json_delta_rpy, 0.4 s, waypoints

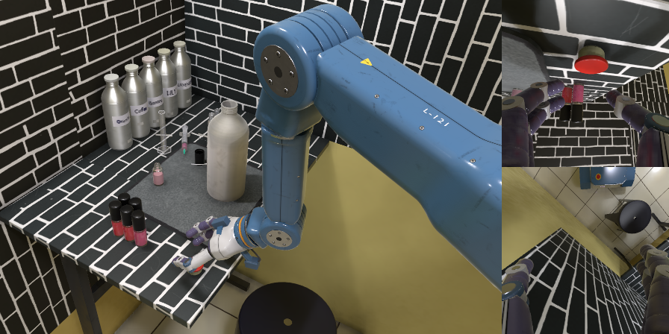R 549 -225 443, 0 0 -100, 0 100 0, 126, tips 0 -75 146, 12 74 147, -12 74 147. L 538 481 52, 46 62 -63, -80 60 0, 51, tips 0 35 146, 12 -34 146, -12 -33 147. Camera -39 563 703, 75 -26 -61, -28 -96 7

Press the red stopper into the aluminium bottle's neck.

{"right": {"position": {"x": 0.0, "y": 0.1, "z": 0.1}, "rotation": {"roll": 0.0, "pitch": -0.1, "yaw": 0.0}}, "left": {"position": {"x": -1.9, "y": -1.6, "z": 0.1}, "rotation": {"roll": -11.5, "pitch": 8.4, "yaw": -1.1}, "grip": 0.41, "thumb": {"thumb_x": 0.0, "thumb_y": 0.7, "thumb_z": 0.0}, "index": {"index_x": 0.0, "index_y": 0.2, "index_z": -0.3}, "middle": {"middle_x": 0.0, "middle_y": -0.4, "middle_z": 0.1}}}
